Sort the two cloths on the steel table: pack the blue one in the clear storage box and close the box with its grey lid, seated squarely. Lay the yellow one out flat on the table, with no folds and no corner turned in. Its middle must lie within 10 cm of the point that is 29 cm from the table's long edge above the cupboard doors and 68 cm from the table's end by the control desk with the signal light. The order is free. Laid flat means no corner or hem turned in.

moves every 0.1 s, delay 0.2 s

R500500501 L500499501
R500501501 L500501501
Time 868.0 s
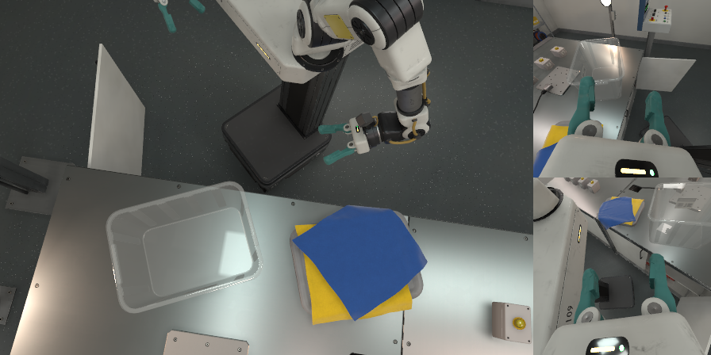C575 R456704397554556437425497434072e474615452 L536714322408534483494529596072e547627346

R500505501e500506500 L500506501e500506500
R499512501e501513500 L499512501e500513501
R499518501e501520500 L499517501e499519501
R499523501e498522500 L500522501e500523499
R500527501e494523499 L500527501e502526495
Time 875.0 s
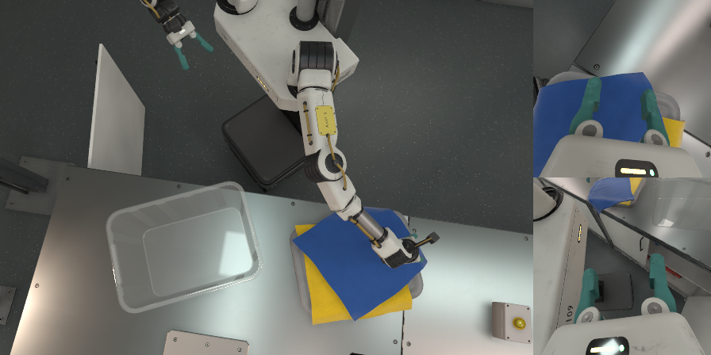C575 R456746397554556437425497434072e475657452 L624807269561578510514501401056e543738318

L503514499
L501506501
L500501501
hold
hold
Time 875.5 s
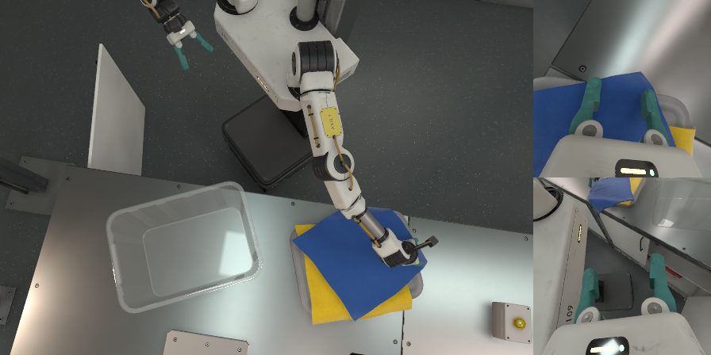C575 R456746397554556437425497434072e475657452 L626815268562578508512500401056e548744320

hold
hold
hold
L500497502
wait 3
L500500501
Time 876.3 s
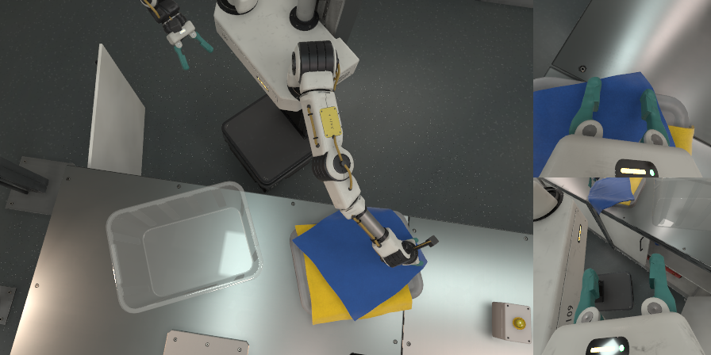C575 R456746397554556437425497434072e475657452 L626814268562578507511500401056e547743320

L500502501
L500504502
L500504502
L500504501
L500504501
L500504501
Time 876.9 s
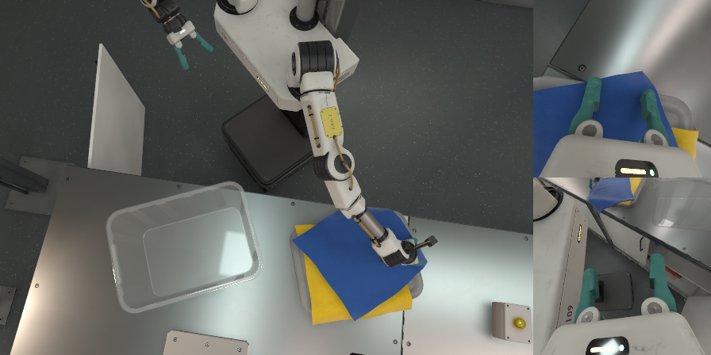C575 R456746397554556437425497434072e475657452 L626816268562578507512500401056e548745321

L500504501
L500504502500500500490
L499503503
L499503504500500501490
L499502504
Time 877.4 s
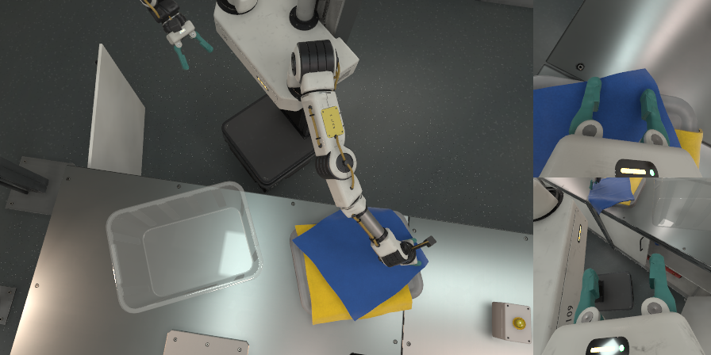C575 R456746397554556437425497434072e475657452 L626818268563578507511500401056e550746322

L499502504
L500502505500500500490
L500502505500500500490
L500502505500500500490
L499502505500499500490
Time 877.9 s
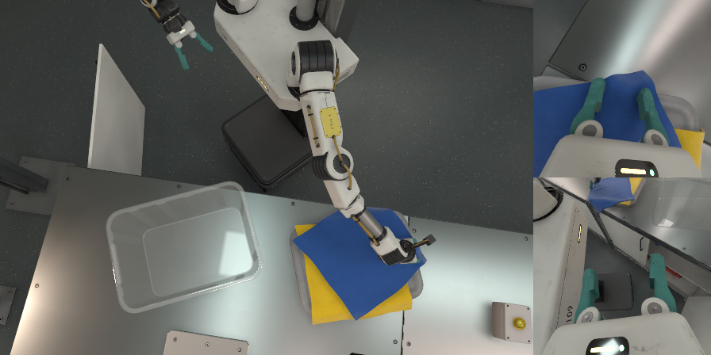C575 R456746397554556437425497434072e475657452 L626818269562578507511500401047e548746321

L499502505500499501490
L500502505500500501490
L500502504500500500490
L500502503500500500490
L500502502500500500490
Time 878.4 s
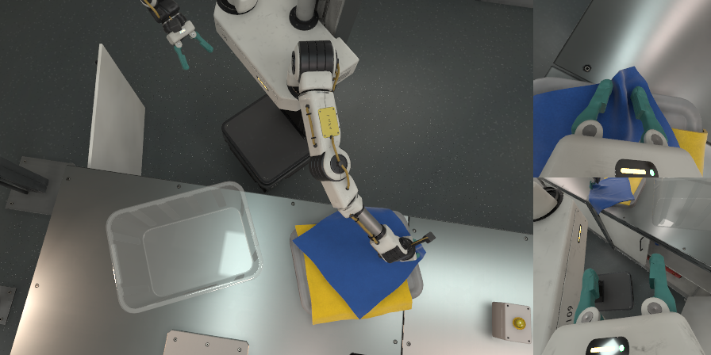C575 R456746397554556437425497434072e475657452 L626818271562578507511500401021e545745320

L500501502500500501491
L500501501500500501494
hold
hold
hold
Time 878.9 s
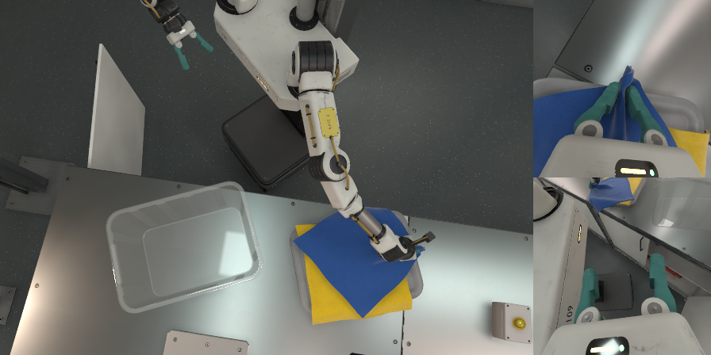C575 R456746397554556437425497434072e475657452 L626818271562578507511500401005e545745320

hold
L500484501500500500490
L498467500499502500500
L492454499498507501500
L486448498497512503500
L481446498497516504500
L480448498496518504500e485433503
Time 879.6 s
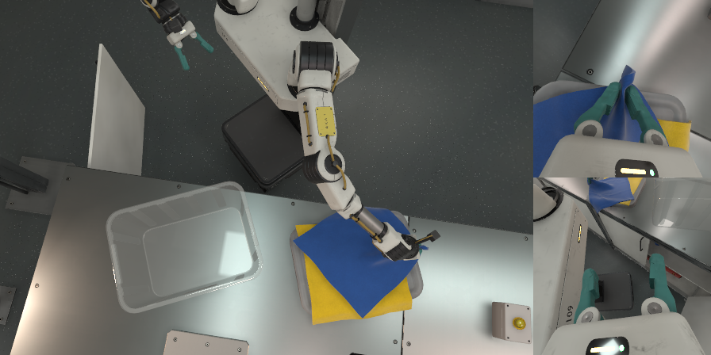C575 R457746397554556437425497434072e475657452 L624805271561579501504498400004e535730316

L480450497496519504500e493430511
L479449496496520505500
L479449496496520505500
L479448496495519505500
L477447494495519504500
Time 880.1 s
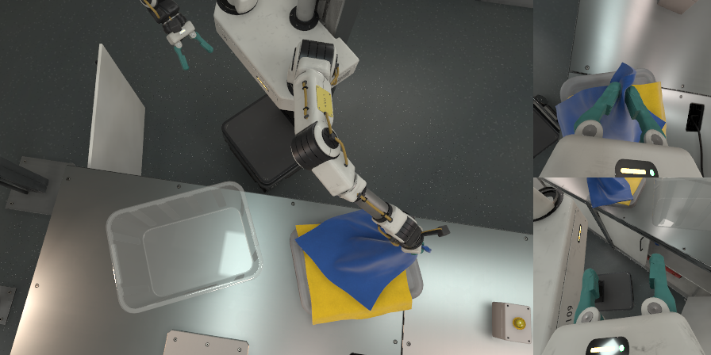C575 R456746397554556437425497434072e474657452 L615781269553582479476491403004e531702320

L475446493494519504500
L474447491493517503500
L472446489493516503500
L470447488492515502500e501473533
L469449487492513502500e501477531
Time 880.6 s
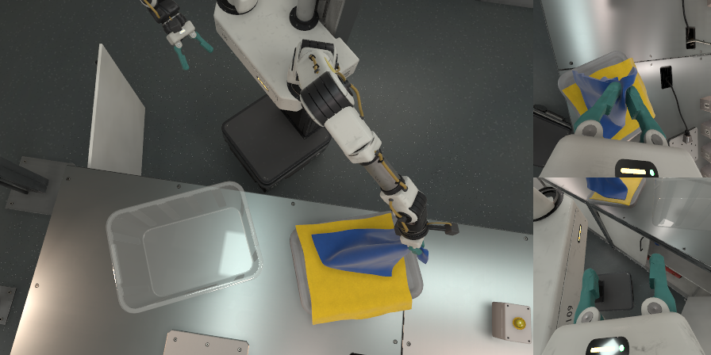C575 R456746397554556437425497434072e474657452 L603755266538581456448479417004e533676337

L468450485491511501500
L467451483490510501500
L466452482490508500500
L465452481489507500500
L465454482489506500500
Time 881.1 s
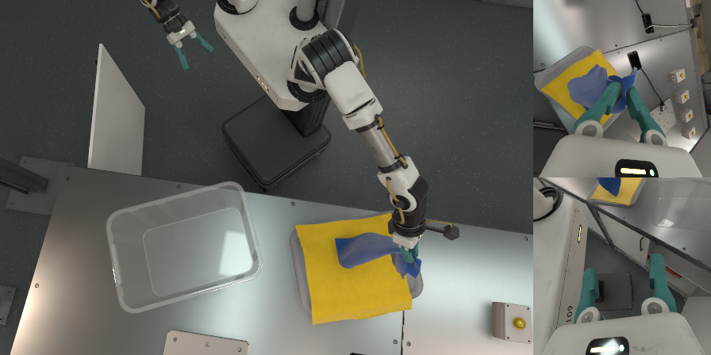C575 R456746397554556437425497434072e475657452 L587730258525574438432467434004e532665351

L465454482489506500500
L465454481489506500500
L466454481489506499500
L465454482489506499500
L464454483489506500500
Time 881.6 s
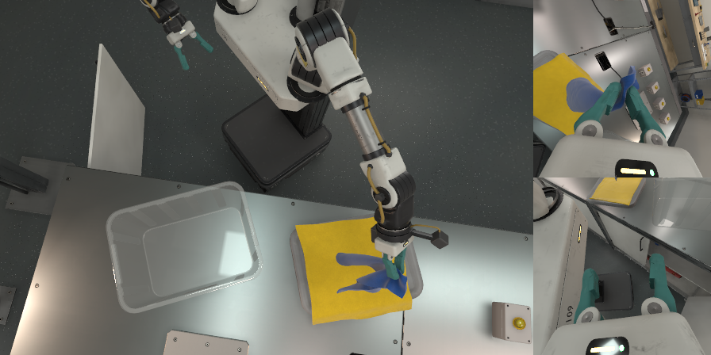C575 R456746397554556437425497434072e475657452 L569706248517561423426457449004e529662359

L463453484489507500500
L461455485489507500500
L458458489489508500500
L455461493490509500500
L452465499492510500500
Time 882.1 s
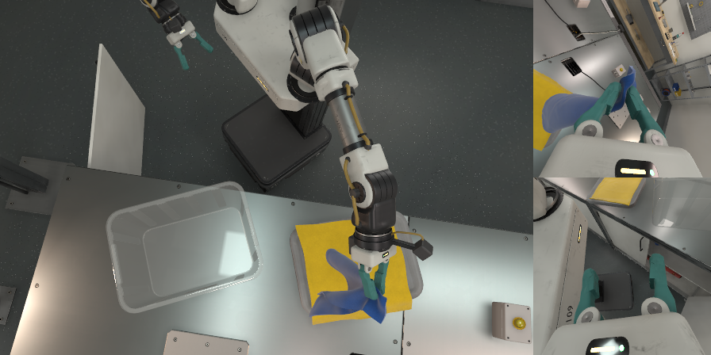C575 R456746397554556437425497434072e475657452 L551683239509546412421449466004e526662361

L448470505493511500500
L446476511494511500500
L446481515496512500500
L445487519498512500500e496496516
L446492523499512500500e494497518
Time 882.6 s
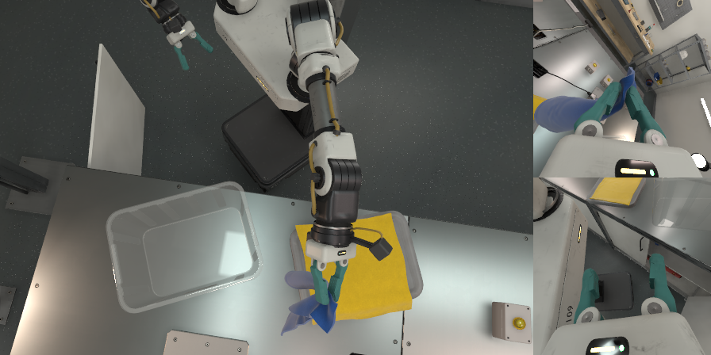C575 R456746397554556437425497434072e475657452 L522666239491533406416446489004e524660367

L446496526500512500500e496497519
L446498528500513500500e498497518
L447499529501513500500e496498516
L447500529501512500500e492500515
L448500529501512500500e488501514
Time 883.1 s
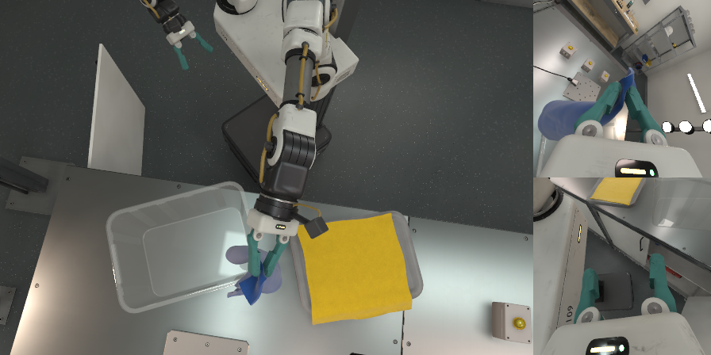C575 R456746397554556437425497434072e474657452 L494663251471532410416446508004e522659376

L448500529501512500500
L448504528501512499500
L452507526502511499500
L470505517502508499500
hold
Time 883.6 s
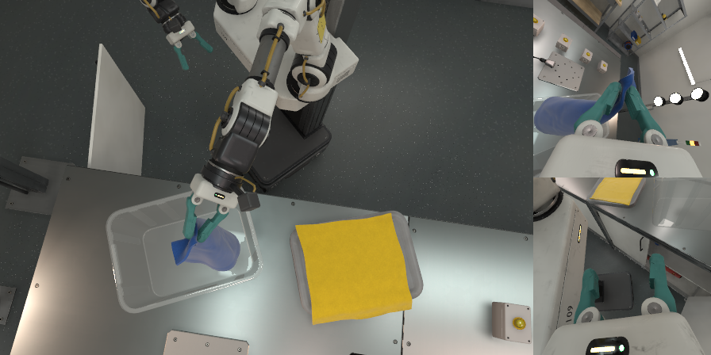C575 R456746397554556437425497434072e475657452 L469664265455534417419446522004e517659381

hold
hold
hold
hold
hold
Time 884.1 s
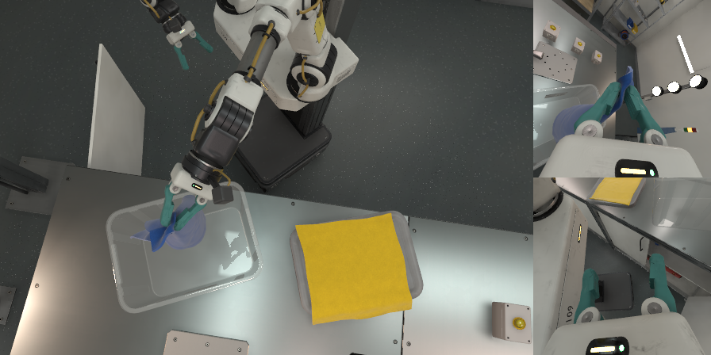C575 R456746397554556437425497434072e475657452 L462665269450536421420447527004e516659382

L501500501
hold
hold
hold
hold
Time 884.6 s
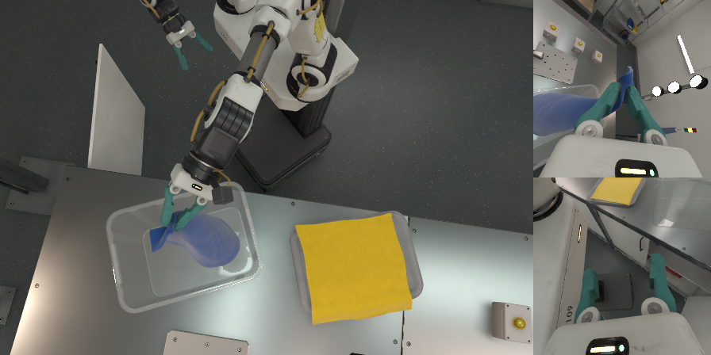C575 R456746397554556437425497434072e475657452 L462666268450536421420447527004e516659382

hold
hold
hold
hold
hold
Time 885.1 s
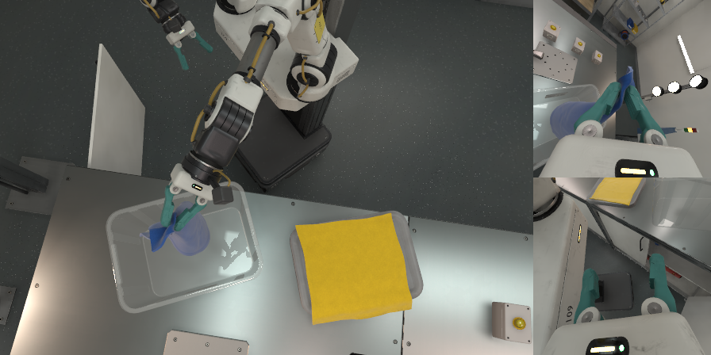C575 R456746397554556437425497434072e475657452 L461666268450536421420447527004e516659382

hold
L489517507503503498500
L478537511507505496500
L480550508509504494500
L490555503510502493500
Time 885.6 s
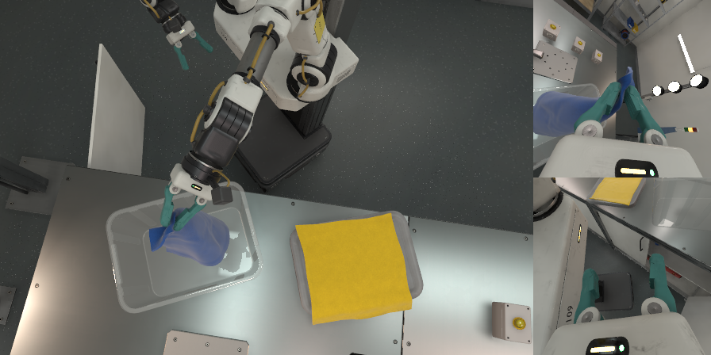C575 R456746397554556437425497434072e475657452 L458671270449539423419447527004e514660381

L497558500511501493500
L500557499511500493500
L501558499511500492500e482510488
L500558500511500492500e480512486
L500558500511500492500e478514485
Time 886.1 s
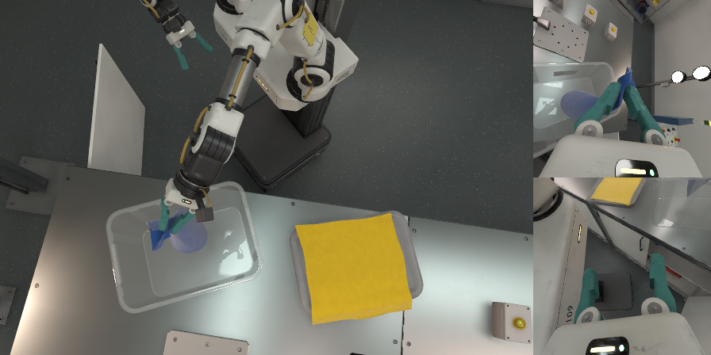C575 R456746397554556437425497434072e475657452 L454697270452556433415452521004e507663378

L500557499511500492500e477516483
L500558499511500493500
L500558499509500494500
L500557499507500495500
L499556499505500496500
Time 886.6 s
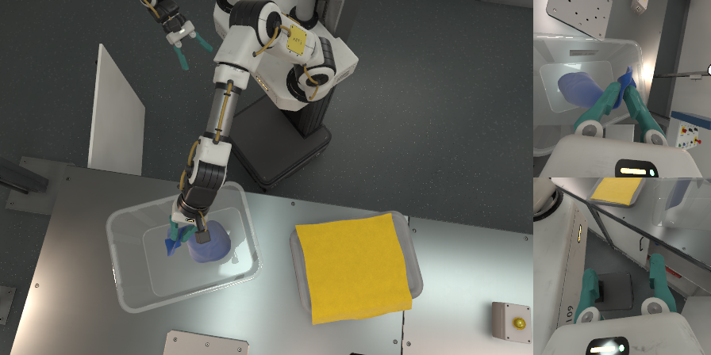C575 R456746397554556437425497434072e475657452 L453728269461574446409461513004e497670370

L499555499504500497500
L499556499
L499556498501500499500
L499557498501500499500
L499556498501500499500
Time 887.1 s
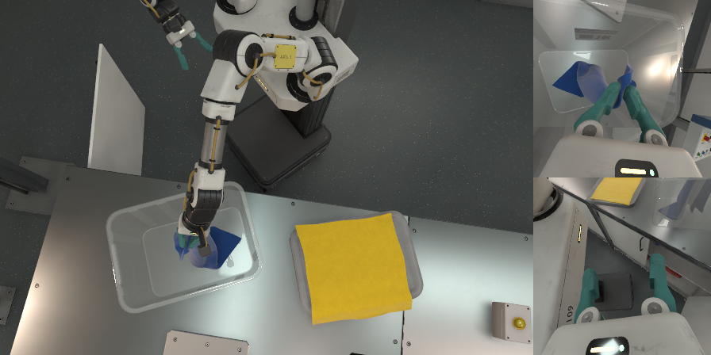C575 R456746397554556437425497434072e475657453 L452758268466582453406467510004e488681360

L499554498501500499500
L498549498501500499500
L498541499e498525482
L499523500e501514489
Le501505495
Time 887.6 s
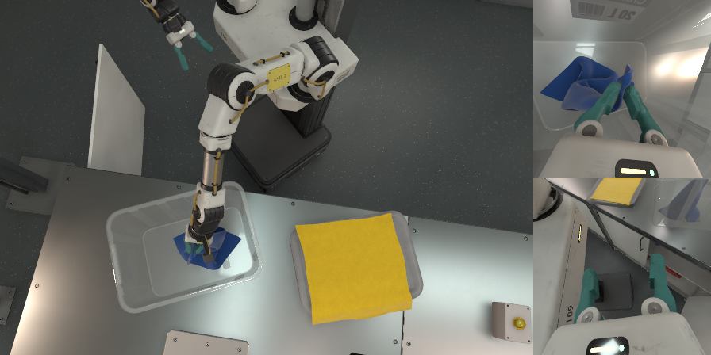C575 R456746397554556437425497434072e475657453 L451790266468584456405468508004e484698347

L500498501
L501498501
hold
hold
L501499501500500499532
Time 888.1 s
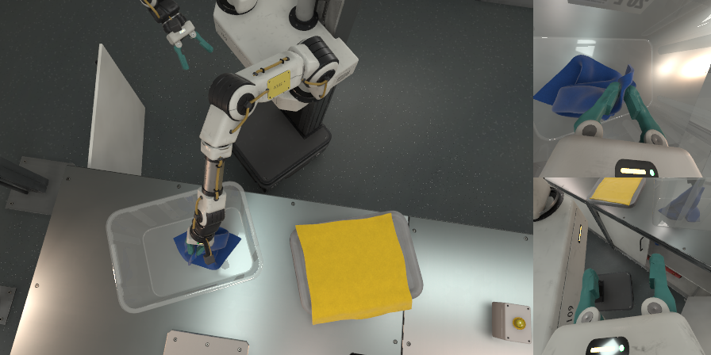C575 R456746397554556437425497434072e475657453 L451794266468584455406468509004e485699346

hold
L500498501500500500500
hold
hold
hold
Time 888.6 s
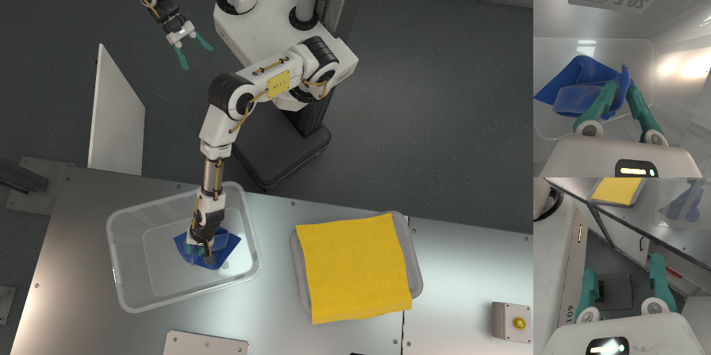C575 R456746397554556437425497434072e475657453 L451794266468584456405469509034e485699346

L502494503499503500500
L504484507498508499500
L506473510496513498503
L508466512496516497500
L509464513496518497505
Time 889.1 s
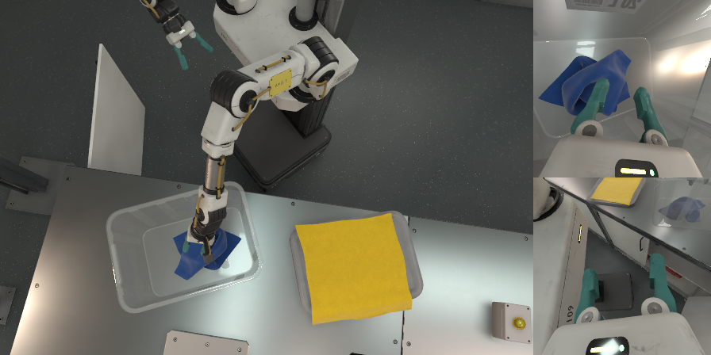C575 R456746397554556437425497434072e475657453 L451790268466583456406470516036e486696347

L509464514495518497500
L509463514495518497500
L508463514496519497500
L509465515496519497504
L509468517496519497500
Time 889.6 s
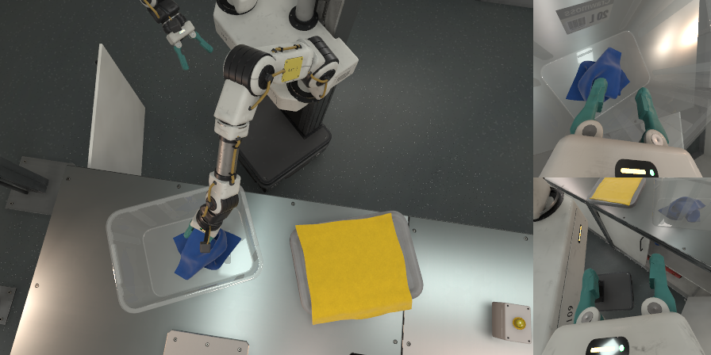C575 R456746397554556437425497434072e475657453 L456769275456581462416478550041e496678353

L509471520495519497500
L509477524495519497500
L509483528496519497500
L509488532496519497500
L510493536496519497500
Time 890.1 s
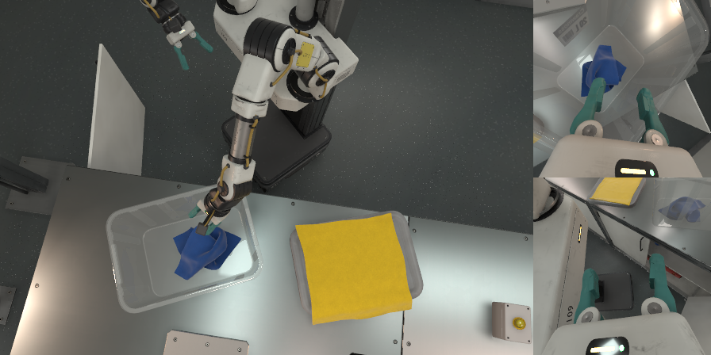C575 R456746397554556437425497434072e475657452 L460757284450581469434487574045e504669359

L510497539496519497500
L510499540496519497500
L510501540495519497500
L509508533496516497500
L506516521498510498500
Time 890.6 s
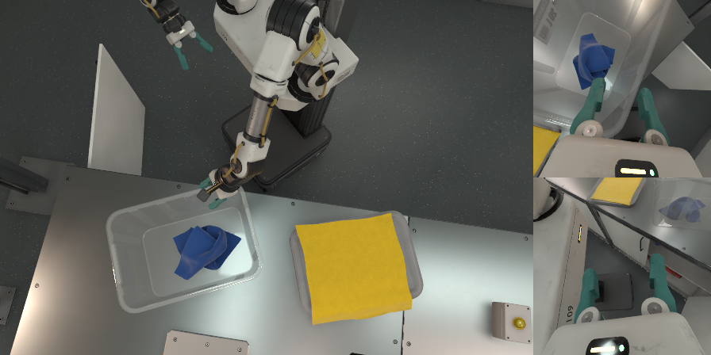C575 R456746397554556437425497434072e475657452 L465755302445581480461497592045e515662367

L503517510
L501510503
hold
hold
hold
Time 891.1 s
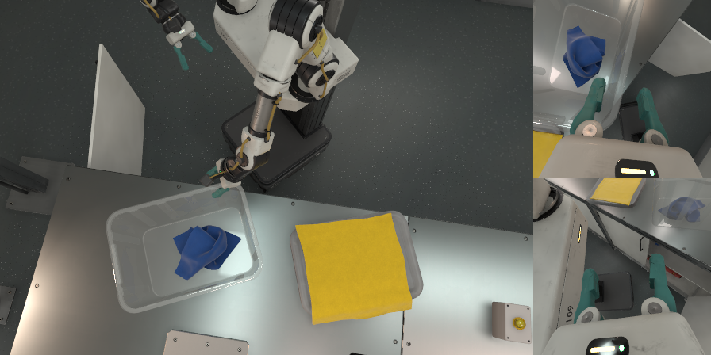C575 R456746397554556437425497434072e475657452 L467761310445582484472500596045e517661368

L501508501499501502495
L500517501499501504489
L500521500499500505500
L500520500499500504500
L502512501499500503500
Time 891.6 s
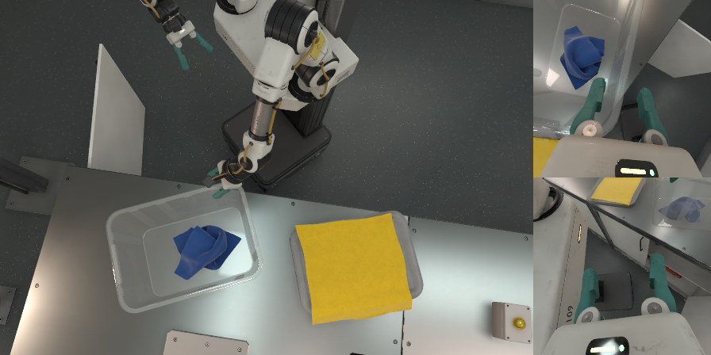C575 R456746397554556437425497434072e475657452 L467765310442580484473500596045e514663366

L501504502
L501499501
L501499501500500500466
hold
hold
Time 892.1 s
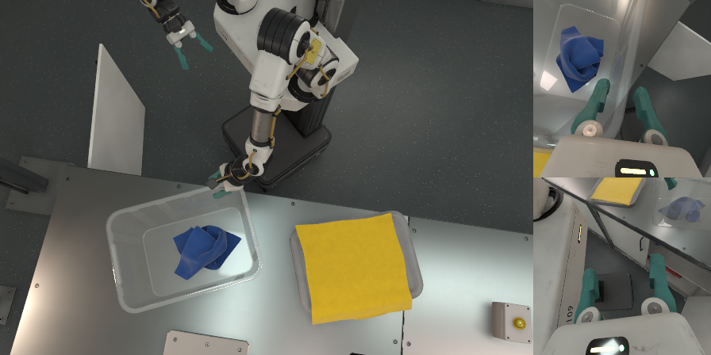C575 R456746397554556437425497434072e475657453 L467770310439578483473500596030e511665362

hold
L499499501
L494499504500496500500
L488499508500493500500
L484499511500491500500
L484499511500491500500
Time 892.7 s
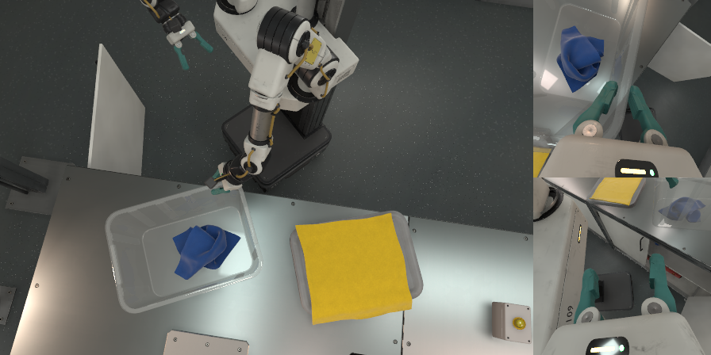C575 R456746397554556437425497434072e475657452 L465770310440578481470500595014e511665362

L484499511500491500500
L484499510500490500500
L483499510500490501500
L483499510500491501500
L483499510500491501500
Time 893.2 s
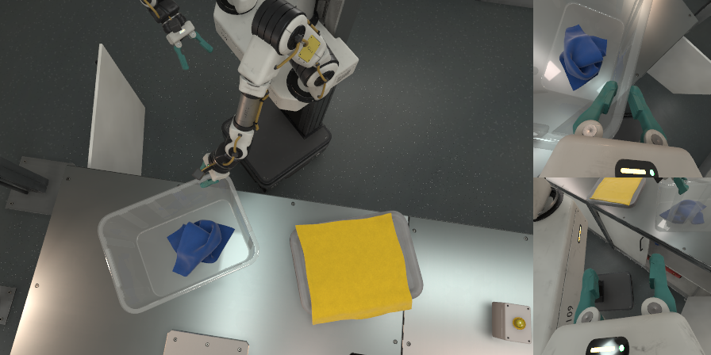C575 R456746397554556437425497434072e475657452 L456770316445578470453501588014e508664368

L483499509501491500500
L484499509501491500500
L483499508500491501500
L483499507500491501500
L484499507500492501500
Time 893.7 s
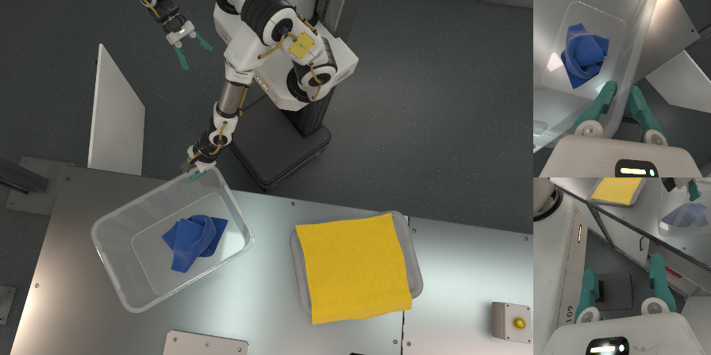C575 R456746397554556437425497434072e475657452 L447770320450578462440500580014e502666374

L490499505500495501500
hold
hold
hold
hold
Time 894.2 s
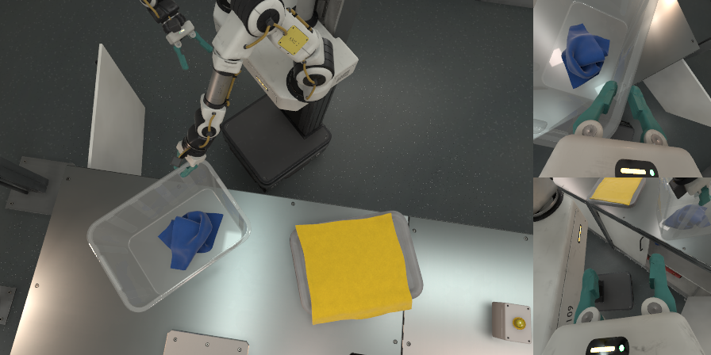C575 R456746397554556437425497434072e475657452 L442770322453578458434500575014e499667379

hold
L502499499
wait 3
L501499499500497500500
L501499499500495500500
L501499499500493500500
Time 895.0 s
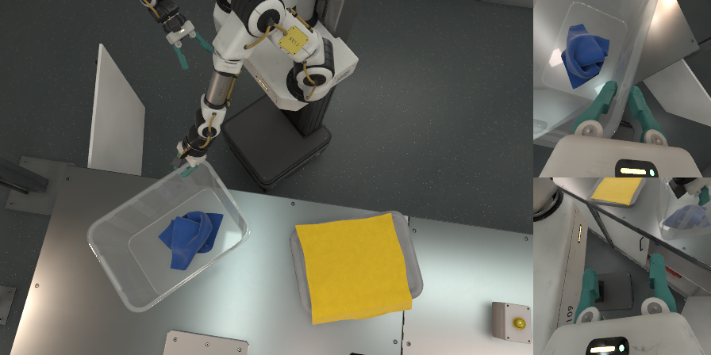C575 R456746397554556437425497434072e475657453 L442770322453578458434500575014e498668379

L501499499500492500500
L500499499501492500500
L500499499501493501500
hold
hold
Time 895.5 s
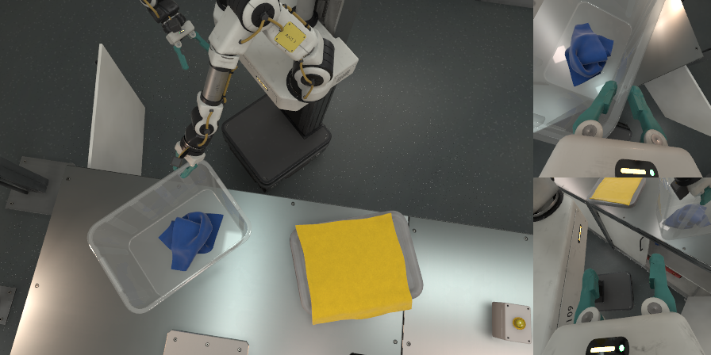C575 R456746397554556437425497434072e475657453 L442770321457578454427501568015e496669384

L501499500500498500500
hold
hold
hold
L502499497501497500500
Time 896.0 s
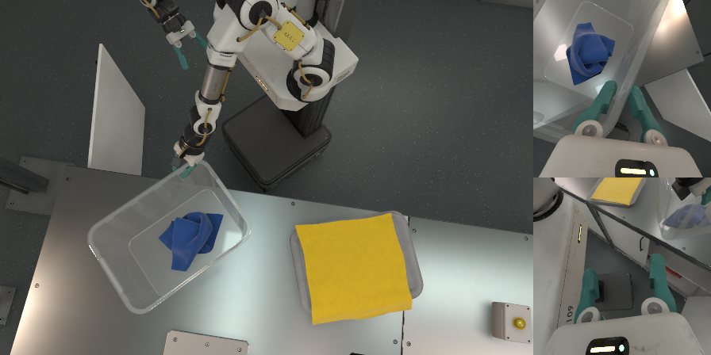C575 R456746397554556437425497434072e475657452 L442770321458578453426501567016e495669384

L502499493501495500500
L502499491500494500500
L502499492500495501500
L501499495
hold
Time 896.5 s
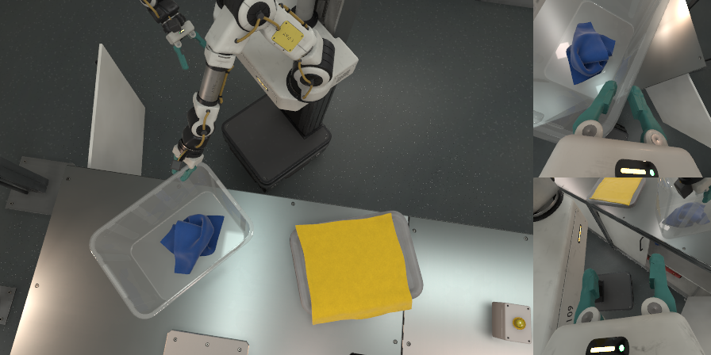C575 R456746397554556437425497434072e475657453 L442770318461578451422501562016e494670384

hold
L502499500500499500500
hold
hold
L501499502
L500499505
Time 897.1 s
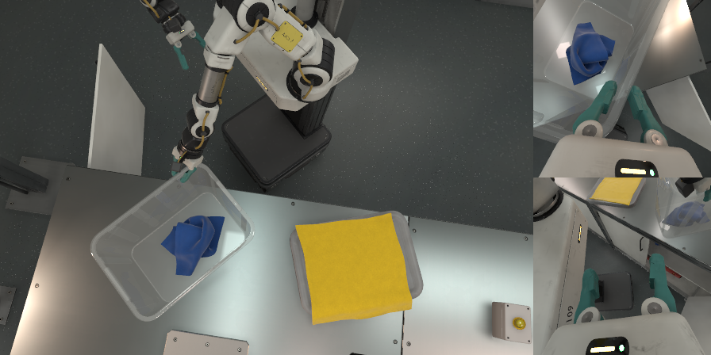C575 R456746397554556437425497434072e475657453 L442770318461578450422500562016e494670384

L500499507
L500499508
L500499508
L499499507
L499499505
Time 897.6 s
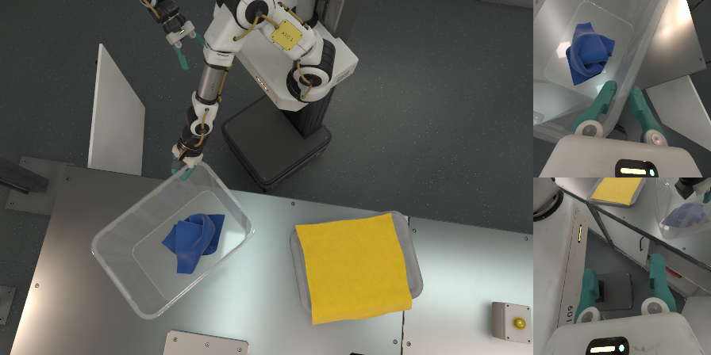C575 R456746397554556437425497434072e475657453 L441770320462578450421501562016e494671387

hold
hold
hold
L501499501500499501525
hold
hold
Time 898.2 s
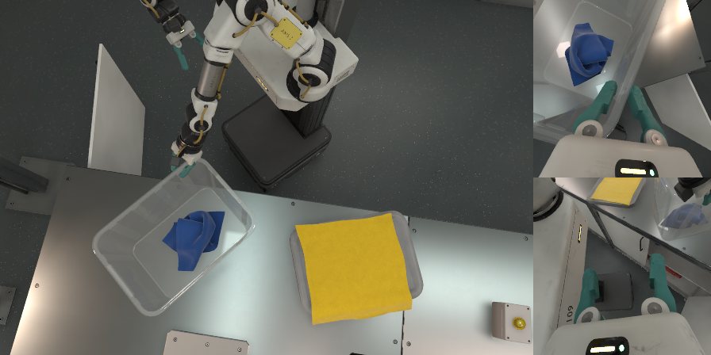C575 R456746397554556437425497434072e475657453 L441770321462578450421501562015e493671388

hold
hold
hold
L501490500499500501500
L501475500496501503500
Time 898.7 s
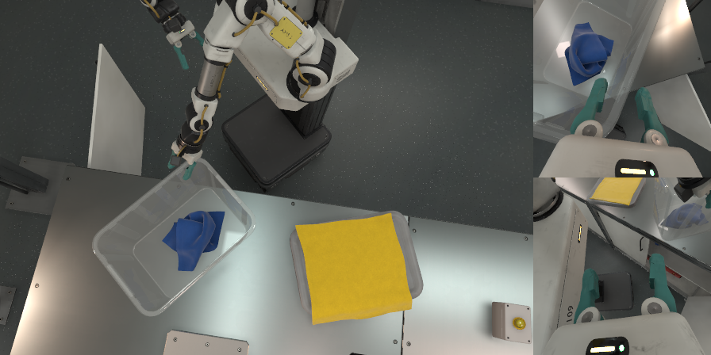C575 R456746397554556437425497434072e475657453 L441770322462577450421500561040e493671388

L505463496493501505500
L514457488491499507500
L525464478492498506497
L535481468494496504500
L542493461496495503493e512492478
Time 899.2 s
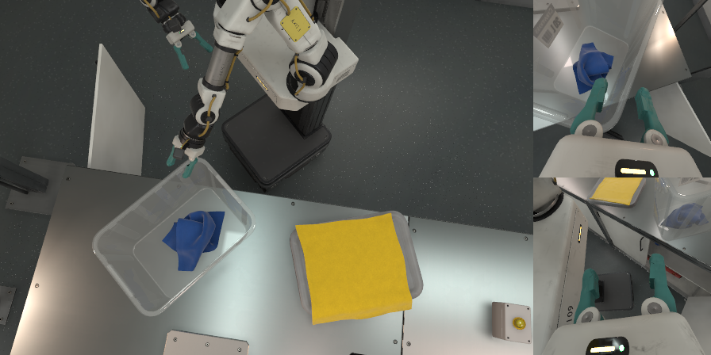C575 R456746397554556437425497434072e475657452 L444755318456569443421500561040e501666393

L545497460497495502500
L547498462497496502496
L548499465497496501500
L549500468498495501500
L550502470499495501500
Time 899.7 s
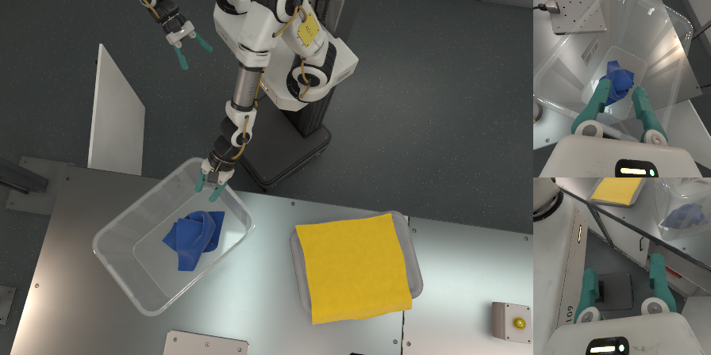C575 R456746397554556437425497434072e475657452 L466752299457563436417500555030e509662383

L552504472499496501500
L553505475499496500500
L555506478499496500497
L554507479500496500500
L555508480500496500500
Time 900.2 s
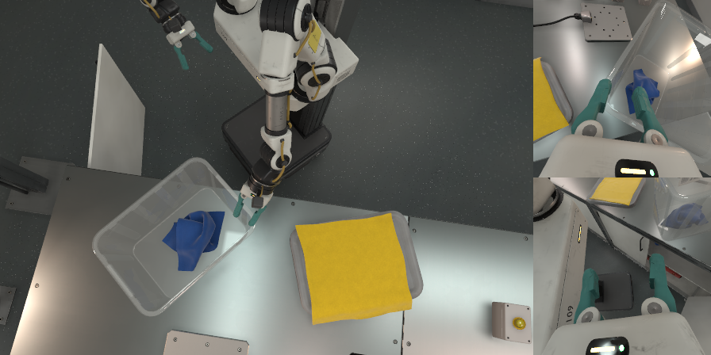C575 R456746397554556437425497434072e475657452 L492754284462562431413500549030e512662372

L555508480500496500500
L555508480500496500500
L554511481
L553515484501498499500
L552520486502499498500
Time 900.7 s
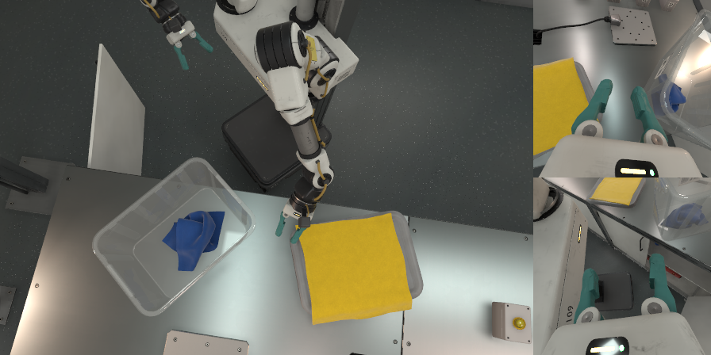C575 R456746397554556437425497434072e475657452 L522759271466562429410500543027e510670353

L550525488503501497500
L547530490504503497500
L545535493505504497500
L543538495506505496500
L542539497506506496500
